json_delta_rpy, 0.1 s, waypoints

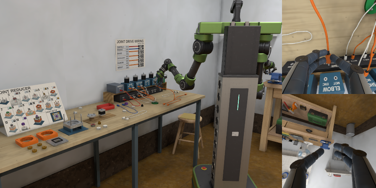R 494 -494 1091, 69 -41 -60, 33 91 -23, 24, tips 0 -21 145, 12 20 147, -12 20 146. L 496 562 948, 13 23 -97, -66 75 8, 6, tips 0 11 143, 12 -13 145, -12 -13 146. Base. Camera -1920 599 1443, 97 5 -24, 5 -100 0

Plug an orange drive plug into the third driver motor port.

{"right": {"position": {"x": -0.1, "y": -0.4, "z": -0.2}, "rotation": {"roll": 0.2, "pitch": 0.4, "yaw": 0.2}, "grip": 0.20, "thumb": {"thumb_x": 0.0, "thumb_y": 0.0, "thumb_z": -0.1}, "index": {"index_x": 0.0, "index_y": 0.6, "index_z": 0.1}, "middle": {"middle_x": 0.0, "middle_y": -0.4, "middle_z": 0.2}}, "left": {"position": {"x": 14.9, "y": 51.1, "z": -57.9}, "rotation": {"roll": -10.6, "pitch": 6.1, "yaw": 5.1}, "grip": 0.00, "thumb": {"thumb_x": 0.0, "thumb_y": -9.6, "thumb_z": -4.0}, "index": {"index_x": 0.0, "index_y": 7.1, "index_z": -2.5}, "middle": {"middle_x": 0.0, "middle_y": 10.1, "middle_z": -4.0}}}
